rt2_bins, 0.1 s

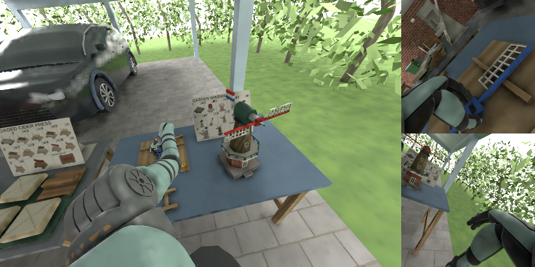R 331 -438 241, 21 35 -91, 87 35 34, 75, tips 13 -4 105, 18 83 105, 4 83 105. L 259 719 33, 0 0 -100, 87 -50 0, 27, tips 13 -17 105, 18 -56 105, 3 -56 105. Base. Head 48 36. Camera 111 65 667, 47 60 -65, 74 -67 -9

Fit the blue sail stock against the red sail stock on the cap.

0 128 128 128 128 128 128 17 128 128 128 128 128 128 128 128 128 129 128 129 128 128 128 217 128 128 128 128 128 128 128 128 128 128 128 128 128 128
